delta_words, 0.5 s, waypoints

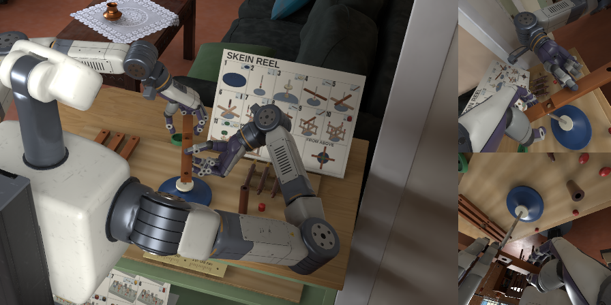R -41 986 1166, -100 0 -7, 1 99 -15, 10, tips 13 30 125, 27 53 125, 7 57 126, -10 43 56, -22 42 51. L -59 977 1267, 0 100 0, -99 0 -11, 45, tips 15 -17 124, 23 -77 125, 7 -77 126, -10 -40 66, -21 -39 60. Base. Camera 1928, 4 64 77, 100 -6 0

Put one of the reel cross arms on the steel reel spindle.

R right 0 tipaway 0 close 10t507531489i492482491m499489495r500500500l500500500 L right 6 up 1 near 2 cw 3 close 12t500493500i500505500m500505499r500500500l500500499 B500500500
